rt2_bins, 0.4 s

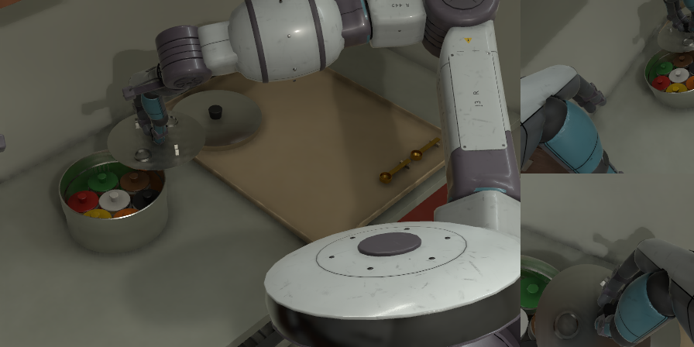R 783 -393 136, 0 0 -100, 86 -51 0, 10, tips 22 41 153, 30 73 154, 6 71 154. L 806 6 264, 0 1 -100, -71 70 0, 119, tips 21 14 152, 30 -130 154, 6 -130 154. Base. Camera 23 497 1047, 38 -64 -66, -86 -51 0

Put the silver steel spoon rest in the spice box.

0 132 180 126 128 128 109 255 128 128 128 128 128 128 128 128 128 128 128 128 128 128 128 0 128 128 128 128 128 128 128 128 128 128 128 128
